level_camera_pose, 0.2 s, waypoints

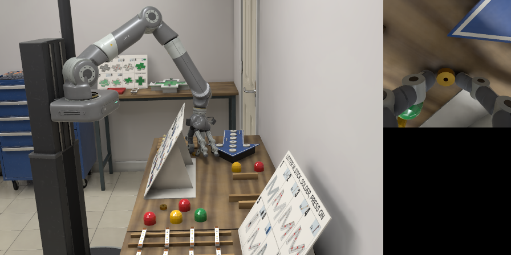R -5 676 1941, -14 98 -11, 56 -2 -83, 26, tips 0 -28 176, 30 124 157, 0 21 178, -30 124 157. Base. Camera 700, -1 28 96, 100 3 0
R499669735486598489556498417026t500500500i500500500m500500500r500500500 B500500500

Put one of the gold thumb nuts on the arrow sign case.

R499670735487598488556497417009t500505500i500501499m500498500
